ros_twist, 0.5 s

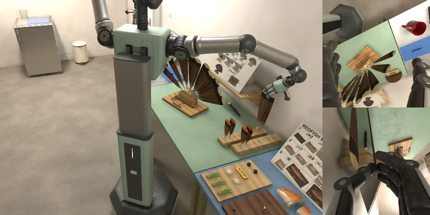R 197 -768 339, 42 47 -78, -67 74 8, 0, tips 0 -8 145, 23 7 146, 0 7 147, -23 7 146. L 480 198 563, 0 0 -100, 99 16 0, 126, tips 0 76 145, 23 -74 147, 0 -74 147, -23 -74 147. Base. Camera -1320 -554 1120, 80 25 -54, 31 -95 1

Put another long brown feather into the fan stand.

right_twist: {linear: {x: -0.062, y: 0.088, z: 0.043}, angular: {x: 0.00, y: 0.01, z: 0.01}}
right_gripper: {position: 0.000}
right_thumb: {thumb_x: 0.000, thumb_y: 0.000, thumb_z: 0.000}
right_index: {index_x: 0.000, index_y: 0.000, index_z: 0.000}
right_middle: {middle_x: 0.000, middle_y: 0.000, middle_z: 0.000}
right_ring: {ring_x: 0.000, ring_y: 0.000, ring_z: 0.000}
left_twist: {linear: {x: -0.001, y: 0.001, z: 0.000}, angular: {x: 0.00, y: 0.00, z: 0.00}}
left_gripper: {position: 0.126}
left_thumb: {thumb_x: 0.000, thumb_y: 0.000, thumb_z: 0.000}
left_index: {index_x: 0.000, index_y: 0.000, index_z: 0.000}
left_middle: {middle_x: 0.000, middle_y: 0.000, middle_z: 0.000}
left_ring: {ring_x: 0.000, ring_y: 0.000, ring_z: 0.000}
cmd_vel: {linear: {x: 0.000, y: 0.000}, angular: {z: 0.000}}
